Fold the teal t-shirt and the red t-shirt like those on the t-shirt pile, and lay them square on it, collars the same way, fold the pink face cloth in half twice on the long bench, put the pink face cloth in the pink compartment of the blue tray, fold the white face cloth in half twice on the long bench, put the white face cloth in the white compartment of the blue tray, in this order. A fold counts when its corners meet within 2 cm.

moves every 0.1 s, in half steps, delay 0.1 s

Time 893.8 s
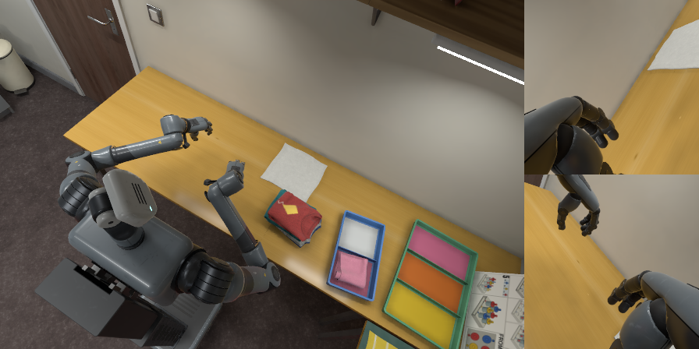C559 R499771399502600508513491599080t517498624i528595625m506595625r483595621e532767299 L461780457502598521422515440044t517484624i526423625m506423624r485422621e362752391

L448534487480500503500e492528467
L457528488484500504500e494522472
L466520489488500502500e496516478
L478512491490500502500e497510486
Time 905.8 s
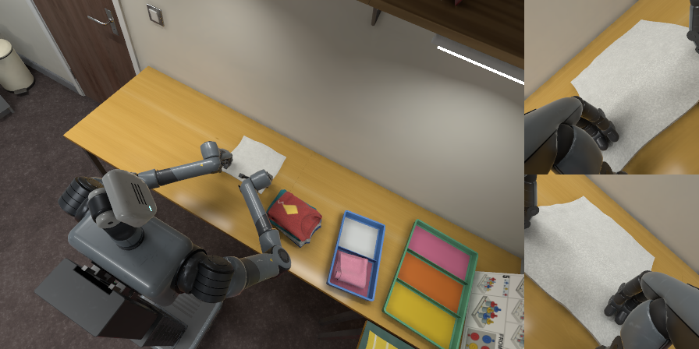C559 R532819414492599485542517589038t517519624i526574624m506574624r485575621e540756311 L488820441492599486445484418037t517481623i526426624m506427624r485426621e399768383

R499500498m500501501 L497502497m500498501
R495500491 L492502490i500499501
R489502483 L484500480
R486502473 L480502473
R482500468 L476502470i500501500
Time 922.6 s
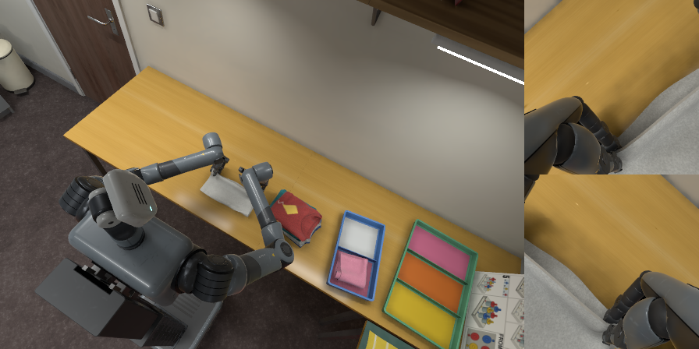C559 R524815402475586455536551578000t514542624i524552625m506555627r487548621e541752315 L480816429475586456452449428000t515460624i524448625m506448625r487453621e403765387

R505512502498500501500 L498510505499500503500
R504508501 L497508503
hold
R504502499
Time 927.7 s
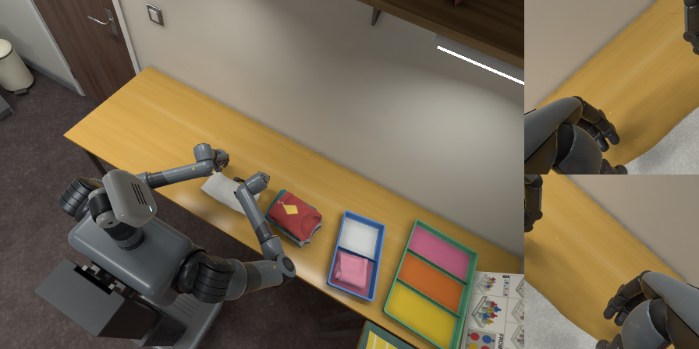C559 R528811409496600493541509591027t517526623i526569624m506571624r485572621e543756303 L484813435496600493443491418026t517473623i526431624m506429624r485429621e391771380

R499522496 L498520494
R499522498 L499520496
R499520498 L499520498
R499518498 L500516500
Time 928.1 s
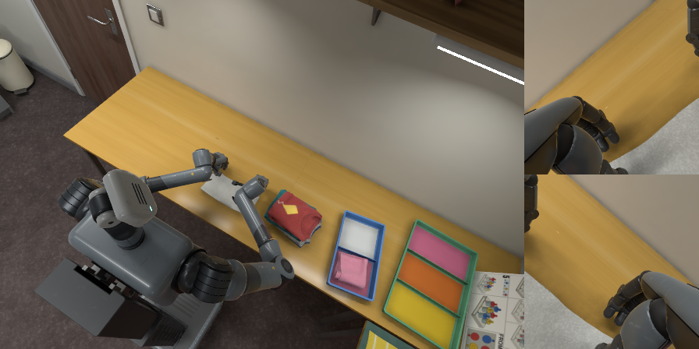C559 R528816409496600494542507590032t517522624i526571625m506571624r485572621e542757302 L484817434497600494445493417031t517477624i526429625m506429624r485429621e390772377

R498514501 L501514502
R498510501 L500510500
R498506501t500502500i500498500m500498501r500497500 L498506501t500498500i500502500m500502500r500502500
R499504498t500504499i500497499m500500501r501494500 L497504499t500494499i500503499m500501500r501506500
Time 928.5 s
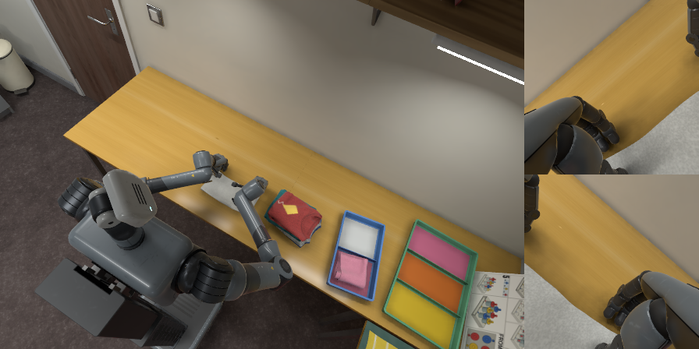C559 R527819409496600494542507590032t517522624i526571625m506571624r485572621e541759302 L484820434497600494445493417031t517477624i526429625m506429624r485429621e390772377

R499502496t501512497i499493498m500498499 L495502498t500498500i500502500m500501500r500501500
R498502494t500504500i500497500m500496500r500498500 L494502496t500496499i500502500r500504500
R498500494502500499500t500506499i500497500m500497499r500497500 L497502497502500499500t501486497i499507499m500504499
R497500492506500498500t502517495i499490497m500493498r500497500 L496500495504500499500t499497500i500503500m500504500r500504500
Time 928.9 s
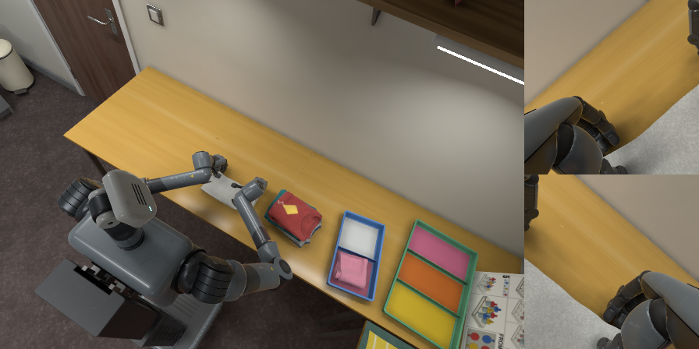C559 R527820408496600494542507590021t517530622i525565624m506569624r486566621e541759301 L483821434497600494445493417026t517474623i525432624m506430624r486432621e389773376

R497500492508500497500t504531487i498481493m500489496r500496500 L495500493507500495500i500503500r500504500
R497500492509500495500t504529487i499483494m500490497r500497500 L495500491509500495500t499501502i500502501m500503501
R495498493511500494500i499486495m500492498r500496500 L495500491511500494500i500504500m500504500r500504500
R495498493514500493500t503521490i499484495m500494499r500496500 L493500494514500491500t500498501i500504500m500505500r500504500
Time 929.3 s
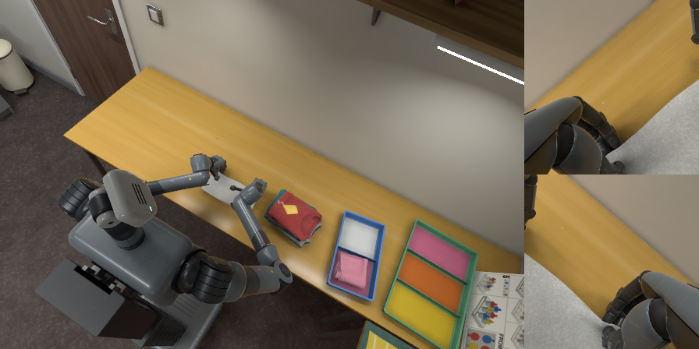C559 R526820407499600499542501591000t518543619i525559622m506560622r486562621e541760298 L482820432500600498445498417016t517468623i525436625m506435624r486437621e387774374

R495498493516500492500t504521489i499483494m500493498r500496500 L493500492516500490500t500497500i500505500m500505500r500504500
R497500491517500494500t504522489i498482493m500492498r500496500 L492502490516500490500t500496500i500505500m500505500r500505500
R497500491515500494500t504523488i498481492m500491497r500496500 L495504491516500490500t500496500i499505500m500505500r500505500
R498500494509500495500i498480492 Lt499497500i499506500m500505500r500505500
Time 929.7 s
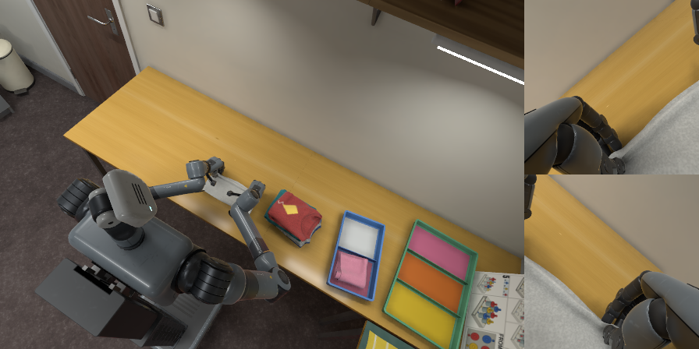C559 R526819405504599510542489590000t517545619i525559623m506559623r486558621e539762292 L481820431507599509445511417007t517464623i525441625m506440625r486442621e382775369

Rt504524488m500491497 L499502498t499496500i499507499m500505500r500505500
Rr500499500 Lt500496500i499508499m500506500r500505500
Rt505525487i498479491m500490496r500498500 Lt500495500i499509498m500507499r500505500
Rt505525486m500489495 L498504501t500499500m500508499
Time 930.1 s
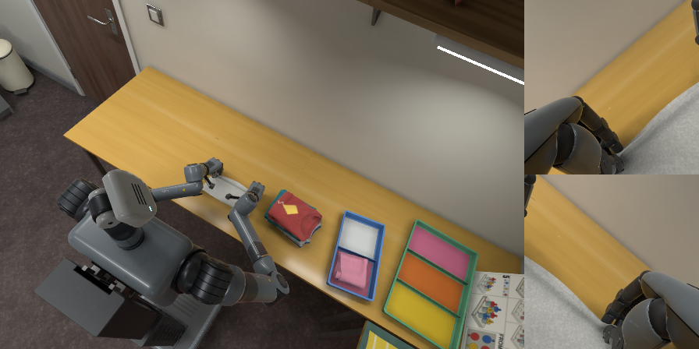C559 R525819405506599514542484590000t517545620i525558624m506558624r487555621e538763290 L481820431509599513445516418001t517462624i524444626m506444626r487449621e381776367

Rt505526486i498478491r500498500 Lt501490497i499509497m500506497
L498504501500500500500t503475490i499517494m500510495r500501500
Ri498478490 Lt505462481i498524489m500513492
Rt505527485m500489495r500499500 L498504501t506459478i498526488m500515492
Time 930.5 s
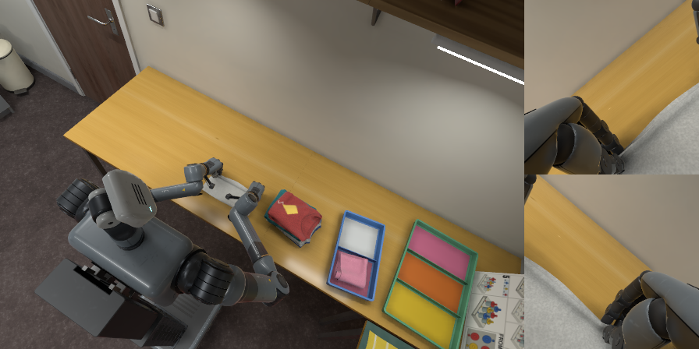C559 R525819405506599514542485590000t517545620i524558625m506558624r487553621e538763290 L481820431510599513445516418000t517462624i524447626m506446626r487452621e381776367

R500498500501500502500m500488495 L498502501498500501500
R501494497497500503500i498477490 L496498501494500502500
R501488497491500505500 L496492501491500503500t507460478i498524488
R501484497488500509500r500499500 L496486499488500507500
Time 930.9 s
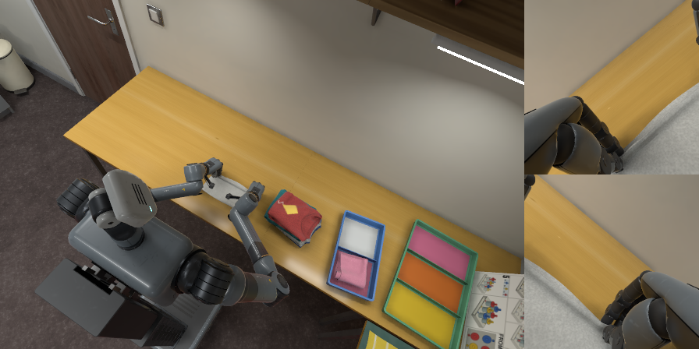C559 R525819404505599514542486590000t517545620i524558625m506557624r487552621e539763290 L481819431509599511445514418000t516461624i524449625m506446626r487452621e381776368

R500480494486500509500t505528485e520478514 L497478497486500507500
R497476492484500508500i498477489 L494476496484500510500
R497474491483500506500 L493474494484500510500
R495474487484500508500t505529484m500488494r500499500 L493472492486500509500
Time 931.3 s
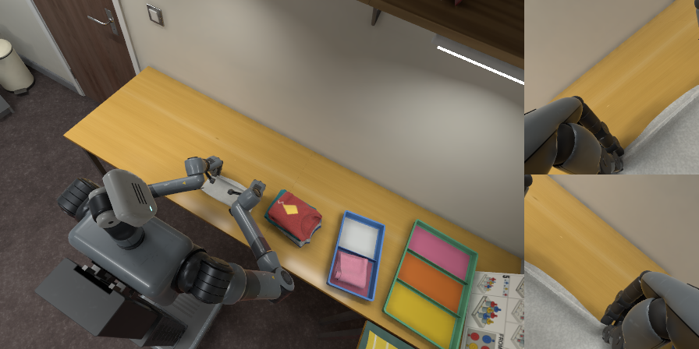C559 R525815403498600504542497591000t517544621i524557625m506557624r487551621e542759293 L480816429504600500445503417000t516461624i524450625m506446626r487452621e382774371

R493474486486500507500 L491474488488500509500
R493474486489500504500 L491474488490500508500
R493474488491500503500 L491478488492500507500
R495478487492500503500 L491478488494500507500e498494511
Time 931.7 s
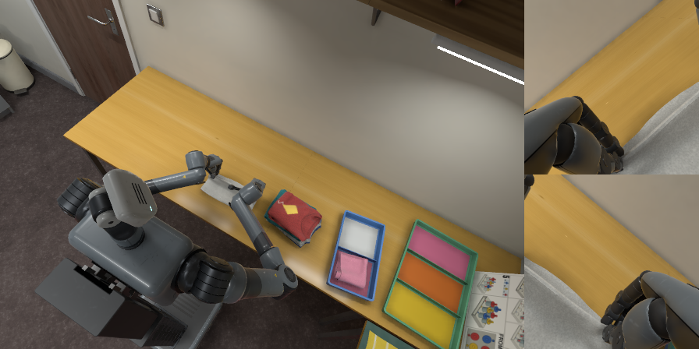C559 R523809400494600494542508590000t517545621i524557625m506557624r487550621e544756294 L479810426499600492445492417000t516461624i524450625m506446626r487452621e384773374

R495482487492500503500 L490480489495500504500
R493482486 L490480489497500503500
R492482484 L490480489497500503500
R491484482 L491482486
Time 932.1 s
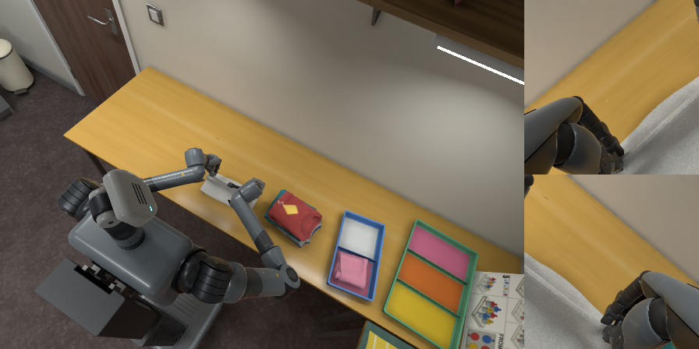C559 R521805397492599490542513590000t517545621i524557625m506557624r487550621e546755294 L477806424496599488445488417000t516461624i524450625m506446626r487452621e383773375

R491486482 L489482483500500500500
R491484482 L489484481502500499500
R491486480502500499500 L488486479504500499500
R491490480503500497500 L490488478504500499500
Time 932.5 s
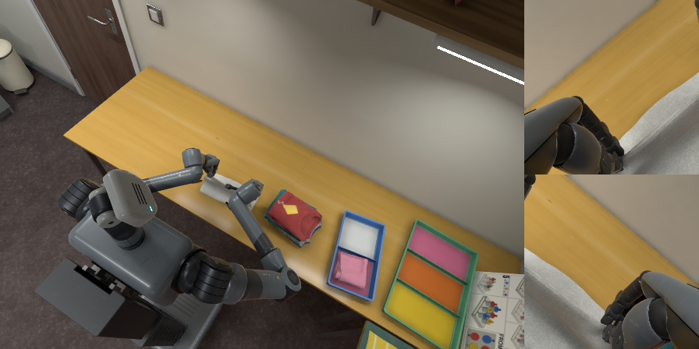C559 R519801394492599490542513590000t517545621i524557625m506557624r487550621e546754292 L475803420496599488445487417000t516461624i524450625m506446626r487452621e381773374

R491492480505500496500 L489490481504500499500
R491492480508500497500 L489494481505500496500
R491494480508500497500 L486496480509500495500
R490494478509500495500 L486496480511500494500
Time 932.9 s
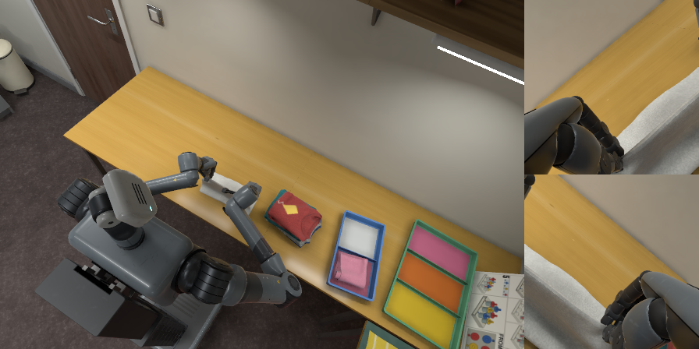C559 R517799390494600494542508590000t517545621i524557625m506557624r487550621e547754287 L473801416498600491445491417000t516461624i524450625m506446626r487452621e378774371

R491496480509500495500 L487494481509502495500
R492496484507500495500e501496480 L491496486507502495500
R497498491506500498500e503496486 L495498491505500496500
R499500496e502498493
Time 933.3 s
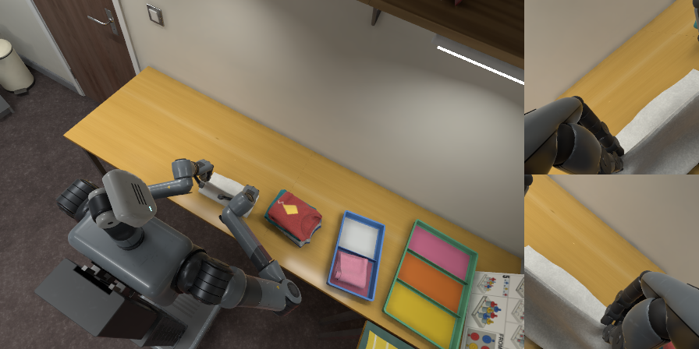C559 R515798386497600500542501591000t517545621i524557625m506557624r487550621e546754282 L471799412502600498444499417000t516461624i524450625m506446626r487452621e372774366

hold
hold
R502500499
hold
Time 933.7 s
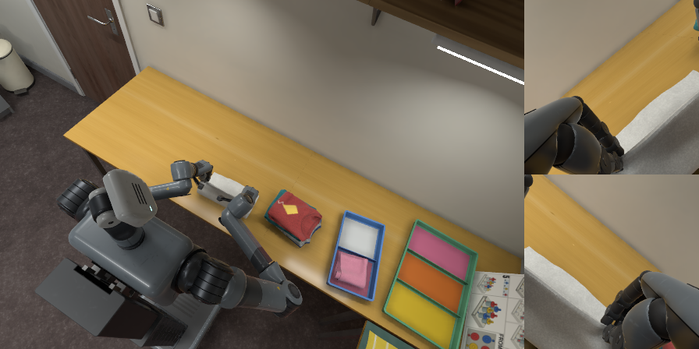C559 R515798385497600501542500591000t517545621i524558625m506557624r487550621e547754281 L470799412503600499445501417000t516461624i524450625m506446626r487452621e372774365

hold
hold
hold
R504502505498500501500 L502500506497500503500
R509502512494500502500 L506500511495500504500
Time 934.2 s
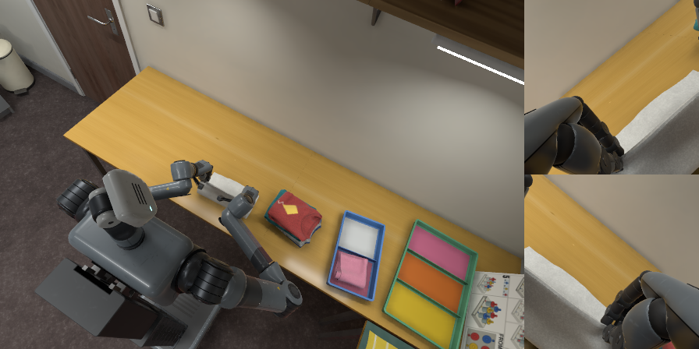C559 R515798385497600501542500591000t517545621i524558625m506557624r487550621e547754281 L470800412503600498445500417000t516461624i524450625m506446626r487452621e372774365

R511504519489500504500 L508502516491500505500
R515504522485500506500 L510504522488500509500
R513506525484500508500 L513506523485500512500
R513506525484500508500 L515508522484500510500
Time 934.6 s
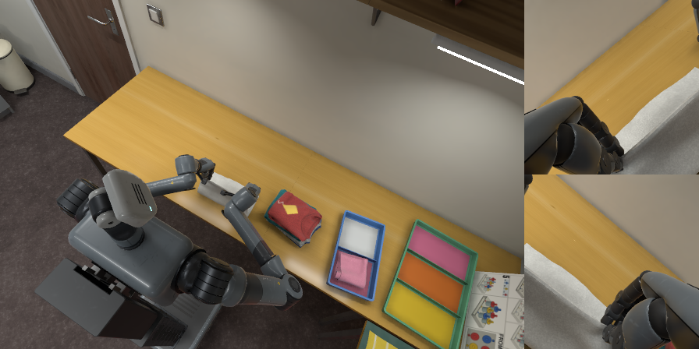C559 R517799389493600493542509590000t517545621i524557625m506557624r487550621e547754286 L472800415498600491445491417000t516461624i524450625m506446626r487452621e376774369

R513508525484500508500 L515508522484500510500
R513508523483500506500 L513508523486500509500
R515510522483500506500 L511512524486500509500
R514512520486500507500 L510514522484500510500
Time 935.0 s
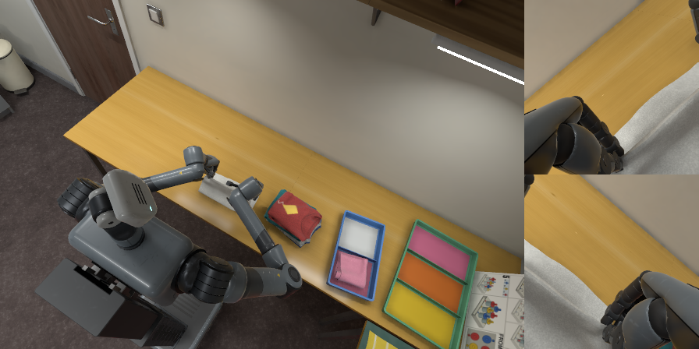C559 R519801394488597481541523588000t517545621i524557625m506557624r487550621e547753295 L475802419491598480446478419000t516461624i524450625m506446626r487452621e384773375

R513514517486500507500 L509516520484500510500
R510514516486500507500 L506516517486500509500
R509514514488500507500 L506516515488500509500
R506516511489500504500 L505514513490500508500
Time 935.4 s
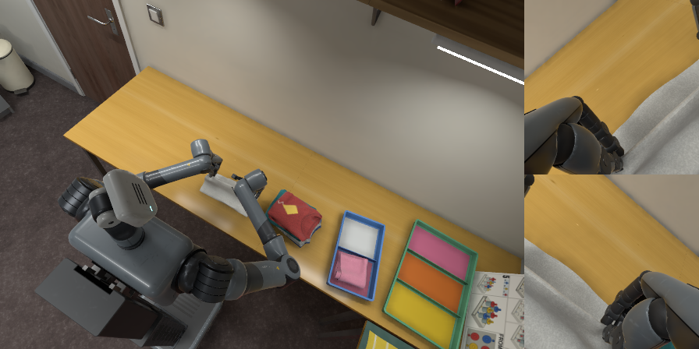C559 R521804397483594470539534585000t517545621i524557625m506557624r487550621e546752302 L476806422484594470448466422000t516461624i524450625m506446626r487452621e391771379

R506518511489502504500 L503514509491500505500
R505518509489500504500 L505514509491500505500
R505516509491500503500 L505516509491500505500
R507518506492500503500 L506518511491502505500
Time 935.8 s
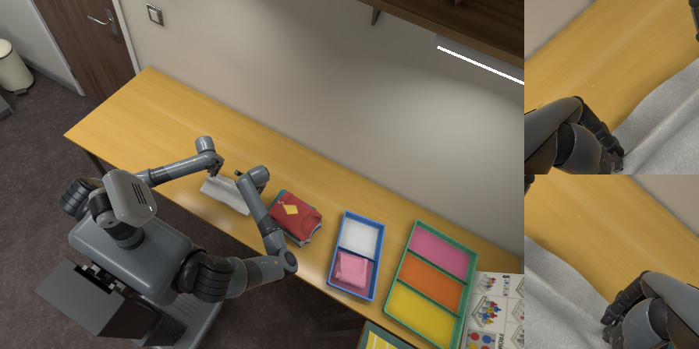C559 R522808399479590463538543582000t517545621i524557625m506557624r487550621e544752308 L477809424480591463450458424000t516461624i524450625m506447626r487452621e395769382

R507520508493500505500 L507520512493502505500
R508520510492500503500 L508518516495500504500
R506520511494500502500 L507520514495500504500
R505518509494500502500 L505520513495500504500
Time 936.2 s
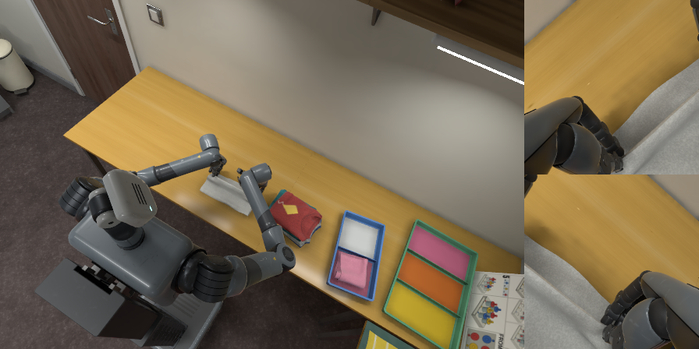C559 R523812401477588458537548580000t517545621i524557625m506557624r487550621e543752312 L479813427477588458451452427000t516461624i524450625m506447626r487452621e400768384

R507516506494500502500 L503520509495500504500
R505516502496500501500 L503518508497500503500
R505516502496500501500 L503516508499500503500
R507514502 L501514508498500501500
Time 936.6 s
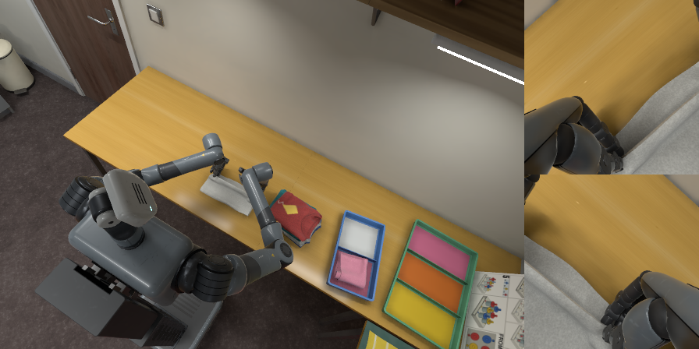C559 R524815402475586455536552578000t517545621i524557625m506557624r487550621e541752315 L480817428474586455453449429000t516461624i524450625m506447626r487452621e403766385

R505510502498500501500 L500510506498500501500
R503506501 L499506504
R504502501
R504502499
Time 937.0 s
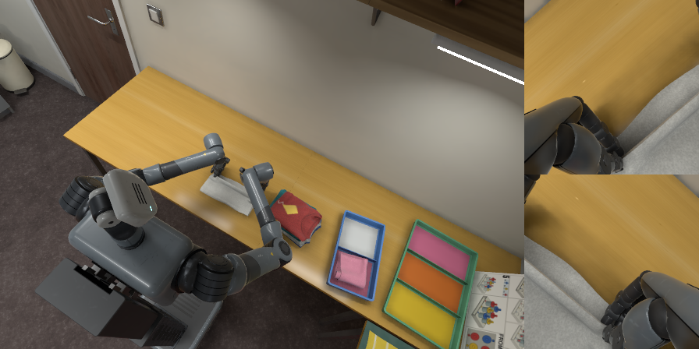C559 R524817403475585453535553577000t517545621i524557625m506557624r487550621e540753316 L480818429474585454453448429000t516461624i524450625m506447626r487452621e405765386

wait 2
L496502501
hold
R504498501 L499500503
R505498502t505528484 L499500504
